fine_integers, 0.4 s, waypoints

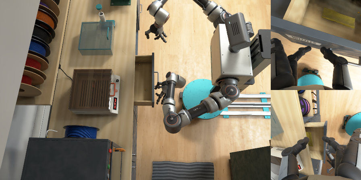R 546 -168 1032, 26 2 -97, -96 -6 -26, 36, tips 0 -28 145, 23 101 130, 0 26 147, -23 99 133. L 489 156 802, 63 5 -78, 23 -96 13, 25, tips 0 22 145, 23 -98 133, 0 -21 147, -23 -101 131. Base. Camera 502 708 2313, 9 -34 -94, -99 -9 -7
54643,-16776,103179,-21412,20059,-2636,3568,0,-2782,14477,2303,10128,13041,0,2557,14687,-2303,9851,13278,48859,15565,80200,28931,4102,10279,2489,0,2179,14468,2303,-9779,13336,0,-2080,14668,-2303,-10091,13075,0,0,0

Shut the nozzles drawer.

54714,-16751,103124,-21528,20137,-2536,3588,0,-2795,14472,2303,10293,12870,0,2567,14682,-2303,10265,12877,56656,16078,80158,28226,3684,12148,2626,0,2281,14501,2303,-10239,12870,0,-2113,14677,-2303,-10300,12940,-11,1,4
